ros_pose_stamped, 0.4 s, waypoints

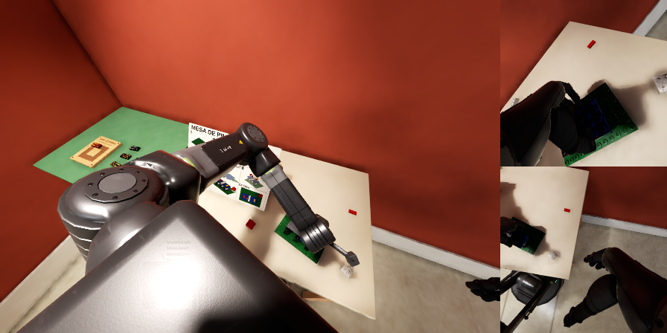R 333 -330 302, -57 29 -77, 81 8 -57, 96, tips 15 -12 123, 21 106 124, 4 106 125, -13 107 122, -28 104 102. L 336 -18 69, -12 0 -99, -99 -1 12, 24, tips 16 -20 107, 17 -73 108, 7 -45 63, -10 -43 56, -22 -41 51. Base. Head 40 52. Camera 49 45 724, 47 40 -79, 64 -77 0
right_pose: {position: {x: 0.3330, y: -0.3300, z: 0.3023}, orientation: {x: -0.671, y: -0.658, z: 0.107, w: 0.324}}
right_gripper: {position: 0.0960}
right_thumb: {thumb_x: 0.0149, thumb_y: -0.0120, thumb_z: 0.1231}
right_index: {index_x: 0.0211, index_y: 0.1057, index_z: 0.1242}
right_middle: {middle_x: 0.0040, middle_y: 0.1063, middle_z: 0.1253}
right_ring: {ring_x: -0.0125, ring_y: 0.1067, ring_z: 0.1216}
right_little: {little_x: -0.0281, little_y: 0.1044, little_z: 0.1022}
left_pose: {position: {x: 0.3358, y: -0.0179, z: 0.0692}, orientation: {x: 0.708, y: -0.703, z: -0.041, w: 0.043}}
left_gripper: {position: 0.0238}
left_thumb: {thumb_x: 0.0165, thumb_y: -0.0200, thumb_z: 0.1068}
left_index: {index_x: 0.0172, index_y: -0.0725, index_z: 0.1081}
left_middle: {middle_x: 0.0066, middle_y: -0.0451, middle_z: 0.0625}
left_ring: {ring_x: -0.0099, ring_y: -0.0429, ring_z: 0.0560}
left_little: {little_x: -0.0217, little_y: -0.0415, little_z: 0.0511}
base: {forward: 0.0000, left: 0.0000, turn_left: 0.000}
head: {pan: 0.697, tilt: 0.908}

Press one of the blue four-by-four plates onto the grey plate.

right_pose: {position: {x: 0.3330, y: -0.3301, z: 0.3024}, orientation: {x: -0.671, y: -0.658, z: 0.107, w: 0.324}}
left_pose: {position: {x: 0.3387, y: -0.0182, z: 0.0644}, orientation: {x: 0.711, y: -0.700, z: -0.037, w: 0.043}}
left_gripper: {position: 0.0086}
left_thumb: {thumb_x: 0.0163, thumb_y: -0.0279, thumb_z: 0.1038}
left_index: {index_x: 0.0180, index_y: -0.0640, index_z: 0.1050}
left_ring: {ring_x: -0.0100, ring_y: -0.0432, ring_z: 0.0558}
left_little: {little_x: -0.0210, little_y: -0.0406, little_z: 0.0518}
base: {forward: 0.0001, left: 0.0002, turn_left: 0.000}
